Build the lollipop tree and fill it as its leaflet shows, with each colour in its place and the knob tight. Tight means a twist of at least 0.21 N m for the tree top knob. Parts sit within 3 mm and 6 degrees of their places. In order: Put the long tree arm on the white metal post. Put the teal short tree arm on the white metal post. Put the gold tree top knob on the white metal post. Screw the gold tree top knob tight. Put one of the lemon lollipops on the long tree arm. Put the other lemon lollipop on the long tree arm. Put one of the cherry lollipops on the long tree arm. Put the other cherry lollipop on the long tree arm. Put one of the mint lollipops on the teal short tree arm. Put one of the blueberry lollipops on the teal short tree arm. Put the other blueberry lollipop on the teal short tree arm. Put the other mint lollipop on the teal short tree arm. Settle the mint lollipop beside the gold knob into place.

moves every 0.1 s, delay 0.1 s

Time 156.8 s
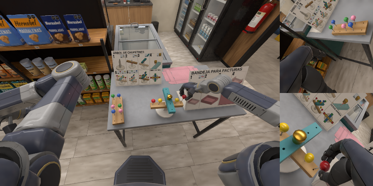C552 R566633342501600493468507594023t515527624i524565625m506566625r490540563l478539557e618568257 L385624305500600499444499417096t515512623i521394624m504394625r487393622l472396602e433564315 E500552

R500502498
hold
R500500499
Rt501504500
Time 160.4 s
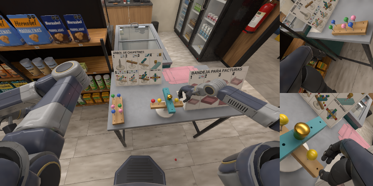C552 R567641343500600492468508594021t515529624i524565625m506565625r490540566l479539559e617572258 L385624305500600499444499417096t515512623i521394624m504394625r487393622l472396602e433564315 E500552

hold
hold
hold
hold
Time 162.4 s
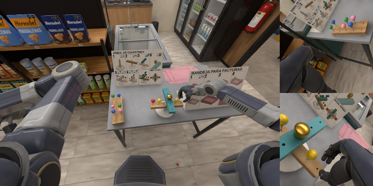C552 R567641343500600492468508594021t515529624i524565625m506565625r490540566l479539559e617572258 L385624305500600499444499417096t515512623i521394624m504394625r487393622l472396602e433564315 E500552

hold
hold
hold
hold
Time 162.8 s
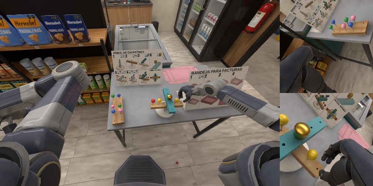C552 R567641343500600492468508594021t515529624i524565625m506565625r490540566l479539559e617572258 L385624305500600499444499417096t515512623i521394624m504394625r487393622l472396602e433564315 E500552

hold
hold
hold
hold
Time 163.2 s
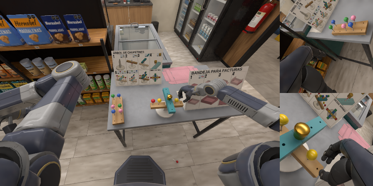C552 R567641343500600492468508594021t515529624i524565625m506565625r490540566l479539559e617572258 L385624305500600499444499417096t515512623i521394624m504394625r487393622l472396602e433564315 E500552

hold
hold
hold
hold
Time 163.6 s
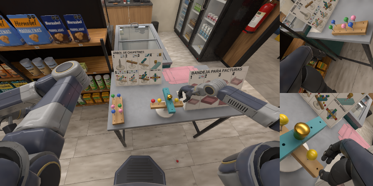C552 R567641343500600492468508594021t515529624i524565625m506565625r490540566l479539559e617572258 L385624305500600499444499417096t515512623i521394624m504394625r487393622l472396602e433564315 E500552

hold
hold
hold
hold
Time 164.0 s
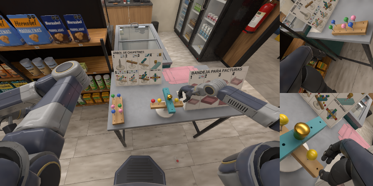C552 R567641343500600492468508594021t515529624i524565625m506565625r490540566l479539559e617572258 L385624305500600499444499417096t515512623i521394624m504394625r487393622l472396602e433564315 E500552

hold
hold
R501492497t500490500i500509500m500509500
R502483496e502488499
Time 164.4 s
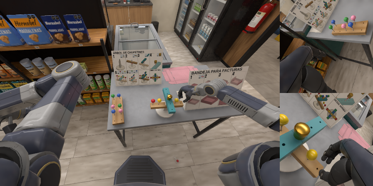C552 R567641343500600491468508594021t515529624i524565625m506565625r490540566l479539559e617572257 L385624305500600499444499417096t515512623i521394624m504394625r487393622l472396602e433564315 E500552

R504473495e504481496
R505467494
R505466493
R504468493
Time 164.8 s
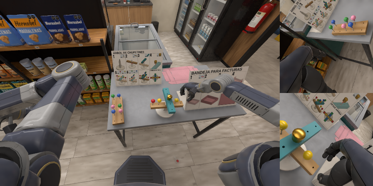C552 R568631341500600492468508594039t515520624i524574625m506574625r490540566l479539559e619566255 L385624305500600499444499417096t515512623i521394624m504394625r487393622l472396602e433564315 E500552

R503474494499500500500
R502481495
R501490497
R500496499e500496501
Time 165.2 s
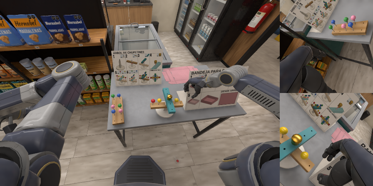C552 R570619339501600491468509594039t515519624i524574625m506574625r490540566l479539559e620560252 L385624305500600499444499417096t515512623i521394624m504394625r487393622l472396602e433564315 E500552

Re500495502
R500500499
hold
hold
